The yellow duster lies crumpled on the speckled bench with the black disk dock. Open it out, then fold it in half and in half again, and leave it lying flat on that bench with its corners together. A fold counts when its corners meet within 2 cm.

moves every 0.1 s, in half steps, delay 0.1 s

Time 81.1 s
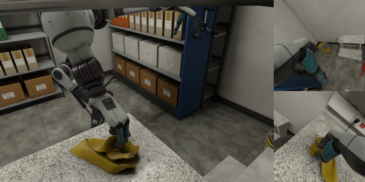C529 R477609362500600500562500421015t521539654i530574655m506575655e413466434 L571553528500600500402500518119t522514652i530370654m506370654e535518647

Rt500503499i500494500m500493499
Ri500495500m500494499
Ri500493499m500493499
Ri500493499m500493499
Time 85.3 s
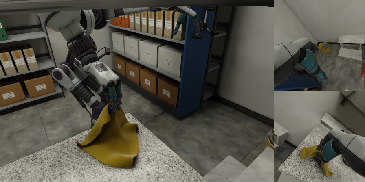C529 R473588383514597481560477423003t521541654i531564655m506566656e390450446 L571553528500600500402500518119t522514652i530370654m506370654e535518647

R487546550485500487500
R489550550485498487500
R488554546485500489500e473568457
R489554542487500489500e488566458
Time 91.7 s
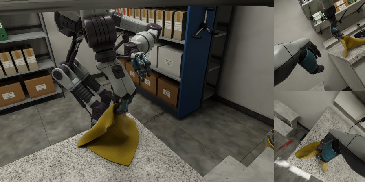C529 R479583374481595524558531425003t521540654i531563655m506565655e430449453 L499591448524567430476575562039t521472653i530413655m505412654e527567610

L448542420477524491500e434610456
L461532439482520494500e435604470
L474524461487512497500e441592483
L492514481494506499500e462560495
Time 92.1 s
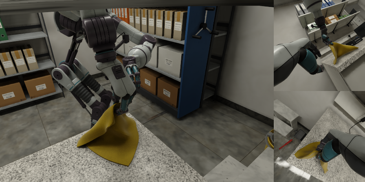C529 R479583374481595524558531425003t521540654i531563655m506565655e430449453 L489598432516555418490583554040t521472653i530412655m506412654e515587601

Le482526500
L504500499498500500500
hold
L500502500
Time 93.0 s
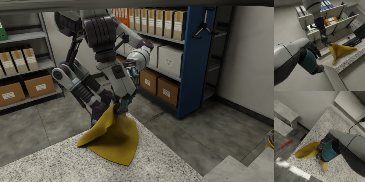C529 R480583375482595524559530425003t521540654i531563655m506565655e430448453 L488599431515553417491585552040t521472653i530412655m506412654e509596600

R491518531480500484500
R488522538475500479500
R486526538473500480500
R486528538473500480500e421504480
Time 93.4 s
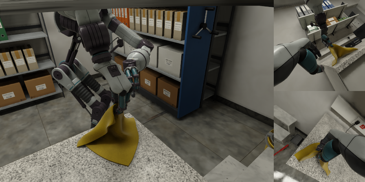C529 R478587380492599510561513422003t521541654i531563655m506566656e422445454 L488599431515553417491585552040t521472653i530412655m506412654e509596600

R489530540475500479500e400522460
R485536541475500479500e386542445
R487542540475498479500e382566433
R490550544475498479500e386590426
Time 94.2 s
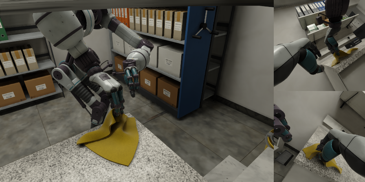C529 R474603396522593472558464426003t521542654i531564655m506566656e384467433 L488599430515553417491585552040t521472653i530412655m506412654e509596600

R496528519488500491500
hold
R500512500
hold
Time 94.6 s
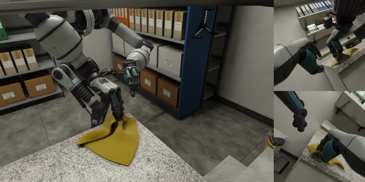C529 R474608400529588463554453430003t521542654i531564655m506567657e381478427 L488598431515553417491585552040t521472653i530412655m506412654e509596600

R499506496
hold
Rt503524491i498488494m500493494
Rt501506497i498505499m499506497
Rt501492500i499516500m500515498
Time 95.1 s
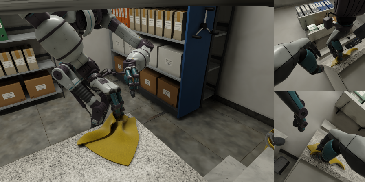C529 R474608400529588463554453430004t521543653i531566655m506569656e381479427 L488598431515553417491585552040t521472653i530412655m506412654e509596600

Rt501488501i499518501m500514499
Rt501488501i500515499m500512500
Rt500495500i500505499m500504500
Rt500499500i500500499m500500501
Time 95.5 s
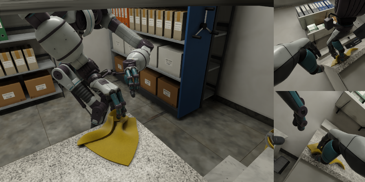C529 R474609400529588463554453430032t522532653i530584655m506585654e381479427 L488599430515553417491585552040t521472653i530412655m506412654e509596600

Rt500501500m500498500
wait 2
R495498505t500496500i500503500m500504500
R489494513t500493500i500507500m500507500
R477484518t500490500i500510500m500510500e497472515
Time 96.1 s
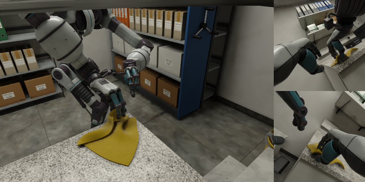C529 R474609400529588463554453430032t522532653i530584654m506584654e381479427 L488599430515553417491585552040t521472653i530412655m506412654e509596600

R472474519502500501500t500489500i500511500m500511500e498454525
R467458510507500504500i500508500e494430543
R468444495510500508500t500495500
R467438473512502509500e468418563
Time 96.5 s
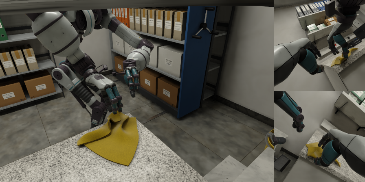C529 R468603403528589465555455429057t521520653i530597654m506597654e380469432 L488599430515553417491585552040t521472653i530412655m506412654e510596600

R462440453515504511500e438440558
R457446432515504511500e438456552
R454454418517506510500e470456546
R454460410517508510500e504454542
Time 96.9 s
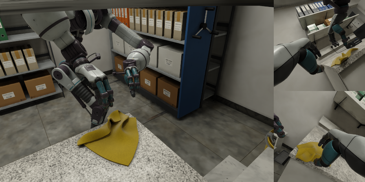C529 R460591395520594473556466425060t521518653i530598654m506598654e370456444 L488598431515553417491585552040t521472653i530412655m506412654e510596601

R456460410515508511500e522456534
R457462416513508511500
R459464421512508509500
R468474442508506508500
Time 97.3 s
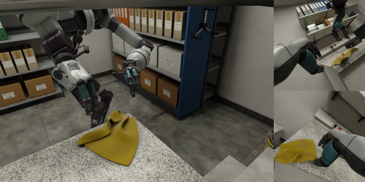C529 R450583376512598484554480418060t521518653i530598654m506598654e372447452 L488598431515553417491585552040t521472653i530412655m506412654e509596600

R479484462505504505500
R492492481
hold
R500500500
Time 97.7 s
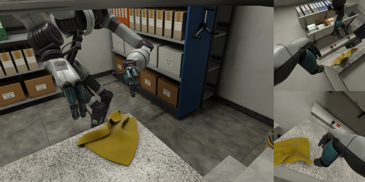C529 R445579367508599489552486416060t521518653i530598654m506598654e377445453 L488599431515553417491585552040t521472653i530412655m506412654e509596600

hold
Rt500503500i500498500m500498500
R505506503503498503500t500507500i500495500m500495500
R512512507507496504500t500506500m500495500
R526522514512494509500t500504500i500495500m500495500
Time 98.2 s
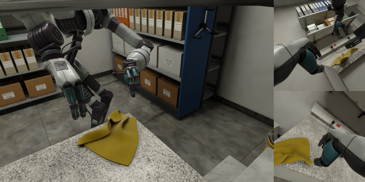C529 R445580368507599489553487416055t522521653i530596654m506596654e378445453 L488598431515553417491585552040t521472653i530412655m506412654e509596600

R536530520515492513500i500499500m500499500
R543534525520490516500t500509498i500495499m500497499
R546536528523488517500t500501500i500498500m500499500
R546538528523488517500t500504500i500497500m500498500
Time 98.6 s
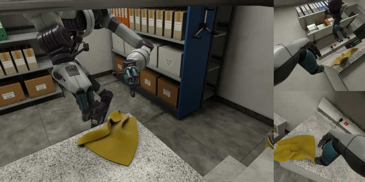C529 R451585372498600500558501419045t522526653i530592654m506592654e393444451 L488599430515553417491585552040t521472653i530412655m506412654e509596600

R546538528523488517500t500496501i500501501m500500501
R543536527522490515500 Le506494499
R539532524520490514500t500497500
R527524518512492509500
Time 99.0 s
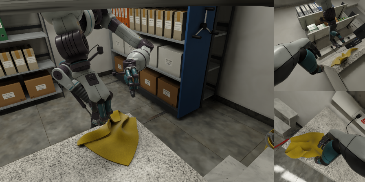C529 R460594379485597516563522426044t522526653i530590655m506591655e415447450 L488599430515553417491585552040t521472653i530412655m506412654e510596600

R517514510508496506500e525512492
R507506504e507506494
R500502502502500500500e501504496
hold
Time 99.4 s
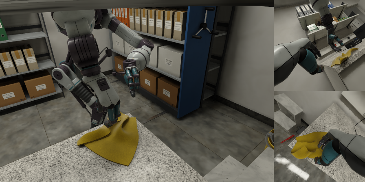C529 R464597382479595522564531430045t521525653i530591655m506591655e423450449 L488598430515553417491585552040t521472653i530412655m506412654e510595600

R502500500
hold
hold
R503504505500502500500t500499500i500501500m500502500
R507510513500504500500
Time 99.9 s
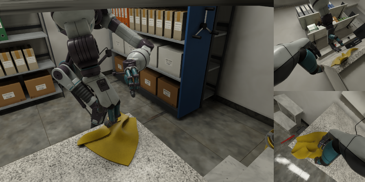C529 R465597382479595523565531430045t521525653i530591655m506591655e423450449 L488599431515553417491585552040t521472653i530412655m506412654e510595600

R515518521500508500500
R519526528500510500500t500499500
R516530525500510500500
R511532520500506500500
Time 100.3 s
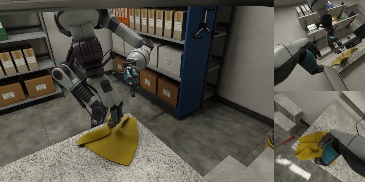C529 R467601386480595524561531427047t521524653i530592655m506593655e427451450 L488599430515553417491585552040t521472653i530412655m506412654e510595600

R504528516
R497522513500502500500
R491514514
R490508517
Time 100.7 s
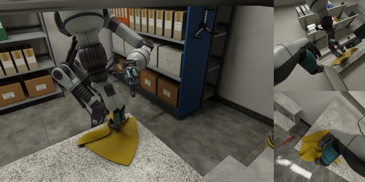C529 R468607390481595525558531425048t521524653i530592655m506593655e430453449 L488599430515553417491585552040t521472653i530412655m506412654e510595600

R491502514
R494500510
hold
hold
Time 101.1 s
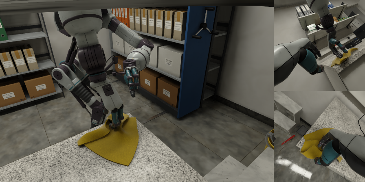C529 R467608393481595525558531425048t521524653i530592655m506593655e429452449 L488598431515553417491585552040t521472653i530412655m506412654e510595600

Rm500499499
hold
Rt500502500i500497500m500498500
Rt500505500i500494500m500496500
Ri500494500m500495500
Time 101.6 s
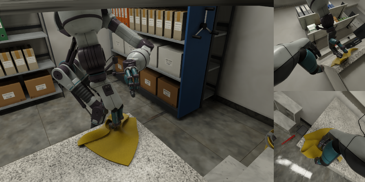C529 R467608393481595525558531425045t521525653i530590655m506591654e429452449 L488599431515553417491585552040t521472653i530412655m506412654e510595600

Rt500504500i500494500m500495500
Rt500504500i500494500m500495500
Ri500494500m500495500
Rt500504500i500494500m500495500
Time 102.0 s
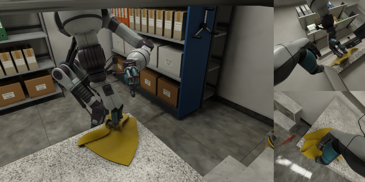C529 R467608393481595525558531425032t522530653i530582655m506584654e429452449 L488599430515553417491585552040t521472653i530412655m506412654e510595600

Rt500504500i500494500m500495500
Rt500504500i500494500m500495500
Rt500504500i500493500m500495500
Rt500504500i500493500m500495500
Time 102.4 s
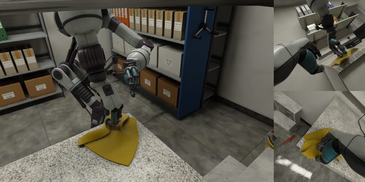C529 R467608393481595525558531425021t522535653i530574655m506578654e429452449 L488599430515553417491585552040t521472653i530412655m506412654e510595600

Rt500505500i500493499m500495500
Rt500505500i500493499m500495500
Rt500505500i500494500m500495500
Rt499505500i500495500m500495500
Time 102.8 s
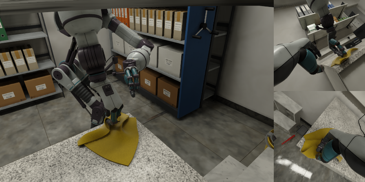C529 R467608393481595525558531425008t522540653i530566655m506572655e429452449 L488599430515553417491585552040t521472653i530412655m506412654e510595600

Rt499505500i500495499m500495500
Rt500505500m500495500
Rt500506500m500494500
Rt500507500m500494500
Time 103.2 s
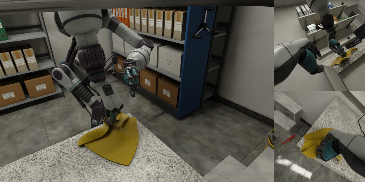C529 R467608393481595525558531425000t521545654i530561654m506567655e429452449 L488599431515553417491585552040t521472653i530412655m506412654e510595600

Rt500508499m500494499
Rt500509499
Rt501511497i500494498m500496498
Rt502521492i499486494m501493496
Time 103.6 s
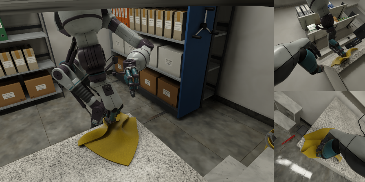C529 R467608393481595525558531425000t521549655i530563655m506562655e429452449 L488599431515553417491585552040t521472653i530412655m506412654e510595600

R498498500498500499500t504531486i498478490m501489494
R499494504495500495500t504533485i498478490
R496488509488500493500
R493480514480500486500
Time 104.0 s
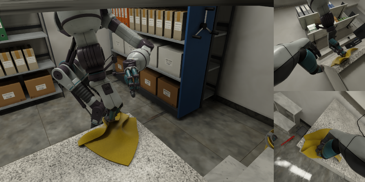C529 R467607393483596522559528424000t521553653i532562655m505556652e427451449 L488599430515553417491585552040t521472653i530412655m506412654e510595600

R492476520475500481500
R489476523474498477500t504529487e375494484
R487484524472500478500e358514472
R488494526472500478500
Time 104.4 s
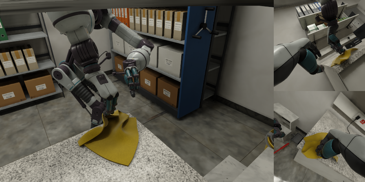C529 R465602397497600504562505421000t521553653i532563655m505556652e409448448 L488598431515553417491585552040t521472653i530412655m506412654e510595600

R486502528470500478500
R486504528470500478500
R488504529472500478500
R488506527472500478500
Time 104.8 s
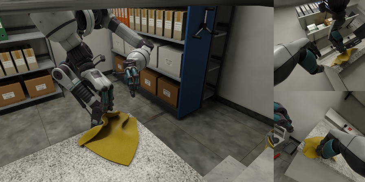C529 R463601401513598482560478423000t521553653i532563655m505556652e382456441 L488599430515553417491585552040t521472653i530412655m506412654e510595600

R491506525475498481500
R493506516482498486500
R496506509489500490500t500498500i498502499m500509502
hold
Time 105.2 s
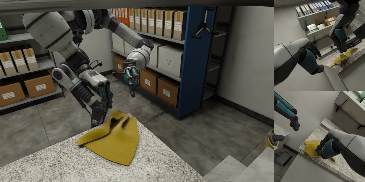C529 R462602405525591468556459428000t521553653i532563655m505556652e370468436 L488599430515553417491585552040t521472653i530412655m506412654e510595600

Ri499500499
R500500500t502517494i499488495m501498499
Rt503516495i499488496
R500498498500498502500t502510496i500494497m500498499
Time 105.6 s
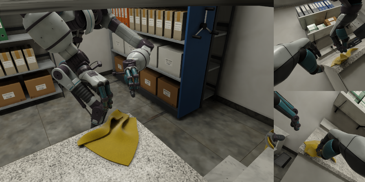C529 R462602405526591467556458429000t520553652i530565654m506563654e370469435 L488599430515553417491585552040t521472653i530412655m506412654e510595600

R500496492503490503500t501491500i500510501m500514502
R503494485503480505500t501470502i501529503m499529504
R507490476506468509500t500456502i500542502m500539501
R507486468509458512500t500465500i500529499
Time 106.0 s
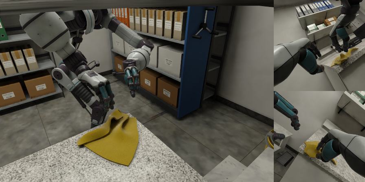C529 R462601404526592471564461434029t521535654i531584657m505584657e368467436 L488599431515553417491585552040t521472653i530412655m506412654e510595600

R508482463510452514500t500482498i499514497m501515497
R506484464510454514500t500495499m500505499e434524509
R503488470509462512500e438538500
R502492475509470510500t501501500i500499500
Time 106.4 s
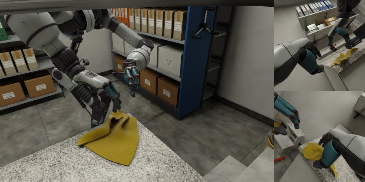C529 R464598397524596484586472457076t521509653i530606655m506606654e359467440 L488598431515553417491585552040t521472653i530412655m506412654e510595600

R505492478506474509500t501501500i500499500
R505494478506476507500
R508496480504474507500e443594485
R509498477504470507500e463588482
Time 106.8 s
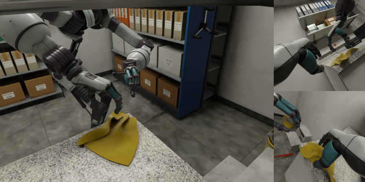C529 R464597393520598493594479473075t521510653i530605655m505606654e345481438 L488599431515553417491585552040t521472653i530412655m506412654e510595600

R509500475504468507500e485574479
R513504470502462508500e505572470
R516510463500454510500
R517514459498448511500
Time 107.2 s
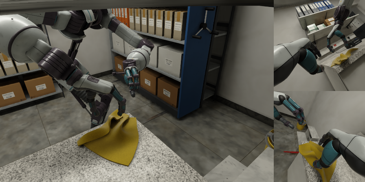C529 R466597387515599498599485499075t521510653i530605655m505606654e341499433 L488598431515553417491585552040t521472653i530412655m506412654e510595600

R517518457498446509500
R517518457498446509500
R517518459498448511500
R517518461498450511500
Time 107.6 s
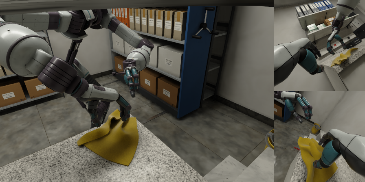C529 R469600378509600501592491538075t521510653i530605655m505606655e352513424 L488599430515553417491585552040t521472653i530412655m506412654e510595600

R516520463498454511500
R512524471498464509500
R508526480497476507500
R504528491497488505500
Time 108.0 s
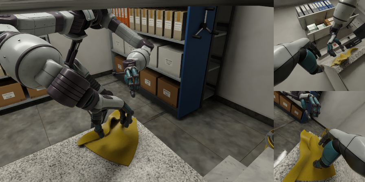C529 R472605371503600502575497566075t521510653i530605655m505606655e371524417 L488599430515553417491585552040t521472653i530412655m506412654e510595600

R501530498
R498532500
R498530500
R500522500
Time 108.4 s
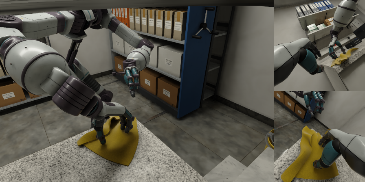C529 R472612371501600501574498567075t521510653i530605655m505606654e373526416 L488599431515553417491585552040t521472653i530412655m506412654e510595600

R500516500
Ri500501500
R500516498
Rm501501500
hold
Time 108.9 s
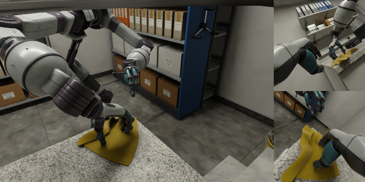C529 R472612371502600500574499567075t521510653i530605655m506606654e373526416 L488598431515553417491585552040t521472653i530412655m506412654e510595600

Rm501500501
R495512503
R488510511
R476510520502502501500t501500501e473492506
R468508528502504501500
R463508533502506501500t504500501
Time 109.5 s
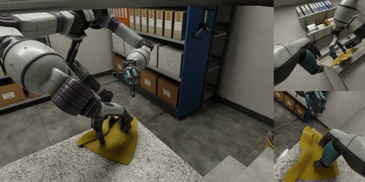C529 R470612373502600500575499566075t519510653i530606655m506606654e370524417 L488599431515553417491585552040t521472653i530412655m506412654e510595600

R461508536502506501500
R461510536502506500500t504499500
R463510533502506500500t502503500i500497500m500498500
R468508528502506501500t502507500i500494500m500497500
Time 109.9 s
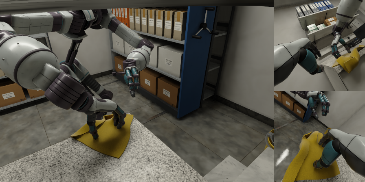C529 R463612380502600500578498563076t519509654i530606655m506606655e360519420 L488598431515553417491585552040t521472653i530412655m506412654e510595600

R473508523502506501500t502509500i500493500m500496500
R485510514
R491508506t502504500m500497500
Ri500498500m500497500
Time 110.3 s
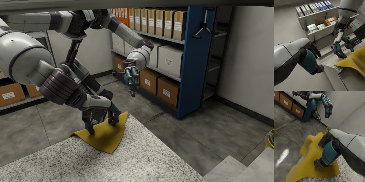C529 R458612384502600500580499560065t519516653i530600655m506602654e355514423 L488598431515553417491585552040t521472653i530412655m506412654e510595600

Rt502501500m500497500
Ri500498500
hold
Rt503500500m500498500
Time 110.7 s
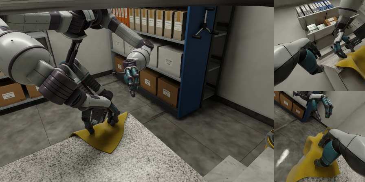C529 R458612384502600500580498560063t519516653i530599655m506600654e355514423 L488598431515553417491585552040t521472653i530412655m506412654e510595600

hold
hold
hold
hold
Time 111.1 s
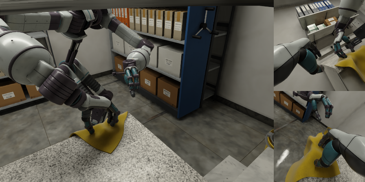C529 R458612385502600500580498560063t519516653i530599655m506600654e355514423 L488598431515553417491585552040t521472653i530412655m506412654e510595600

hold
hold
hold
hold
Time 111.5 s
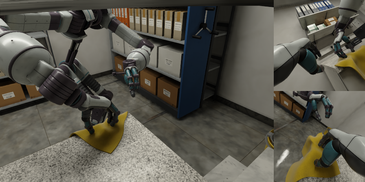C529 R458612385502600501580498560063t519516653i530599655m506600654e355514423 L488598431515553417491585552040t521472653i530412655m506412654e510595600

hold
hold
R500508492502506501500
R500508482500512502500
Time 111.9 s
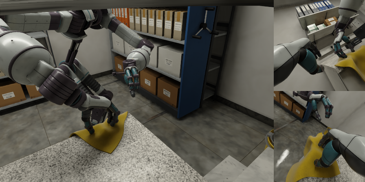C529 R458612385502600501580498560063t519516653i530599655m506600654e355514423 L488598431515553417491585552040t521472653i530412655m506412654e510595600

R501508469500520500500
R502508458500526500500m500499500
R503510454500530500500m500499500
R503510454500530500500e498504500
